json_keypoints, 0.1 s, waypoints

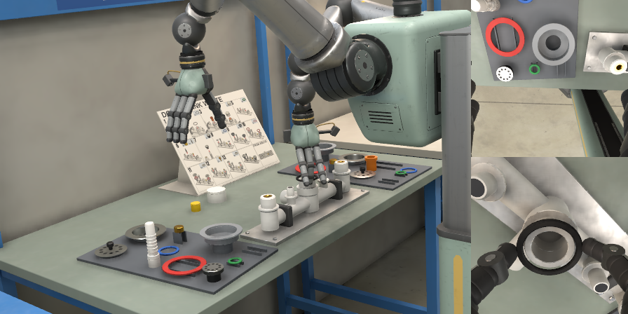R 378 -11 116, 0 -1 -100, -76 65 0, 57, tips 0 -38 145, 23 99 132, 0 37 147, -23 100 131. L 423 330 315, 0 0 -100, 0 -100 0, 126, tips 0 76 145, 23 -74 147, 0 -74 147, -23 -74 147. Base. Camera -712 1384 641, 67 -69 -25, -73 -68 -9
{"right": {"points": [378.0, -10.3, 235.7, 407.3, -36.1, 115.9, 348.7, 13.8, 115.6], "thumb": [0.0, -38.1, 144.7], "index": [23.0, 99.3, 132.2], "middle": [0.0, 36.6, 146.7], "ring": [-23.0, 100.3, 131.2]}, "left": {"points": [422.8, 329.8, 435.3, 422.6, 256.6, 315.4, 422.5, 402.7, 315.2], "thumb": [0.0, 75.7, 144.9], "index": [23.0, -74.1, 146.5], "middle": [0.0, -74.1, 146.5], "ring": [-23.0, -74.1, 146.5]}, "base": [0.0, 0.0, 0.000]}

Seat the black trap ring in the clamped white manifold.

{"right": {"points": [377.8, -9.0, 233.9, 406.3, -33.9, 114.1, 349.6, 14.3, 113.7], "thumb": [0.0, -37.5, 145.1], "index": [23.0, 103.7, 127.8], "middle": [0.0, 35.2, 146.6], "ring": [-23.0, 103.9, 127.6]}, "left": {"points": [422.8, 329.1, 435.4, 422.7, 256.1, 315.4, 422.7, 402.2, 315.4]}}
